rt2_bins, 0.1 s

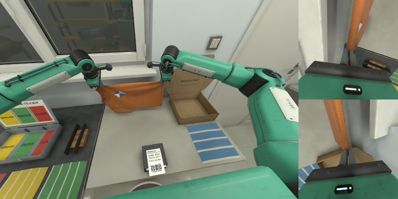R 677 -180 289, 41 -1 -91, 91 0 41, 5. L 678 203 289, 41 0 -91, -91 1 -41, 5. Base. Camera 138 -12 650, 72 -11 -69, -15 -99 0

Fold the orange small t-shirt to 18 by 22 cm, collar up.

0 122 128 122 128 128 128 240 123 128 122 128 128 128 240 128 128 128
